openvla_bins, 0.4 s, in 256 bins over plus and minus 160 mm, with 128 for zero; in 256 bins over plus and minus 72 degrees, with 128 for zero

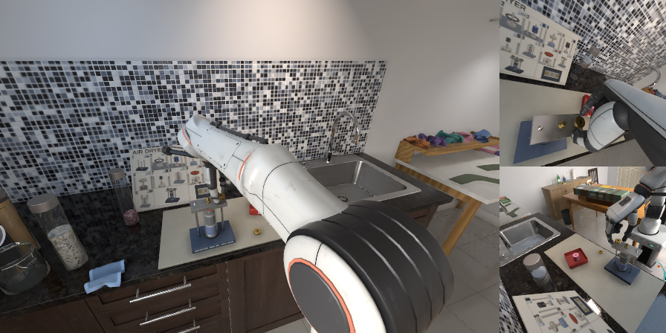R -103 97 728, 1 89 45, 26 -44 86, 21, tips 22 37 176, 22 97 178, 9 61 105, -14 58 93, -30 55 84. Camera 618, 0 -89 -46

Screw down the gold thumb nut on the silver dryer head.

127 128 128 129 84 105 39 128 128 128 128 128 128 128 128 128 128 128 128 128 128 128
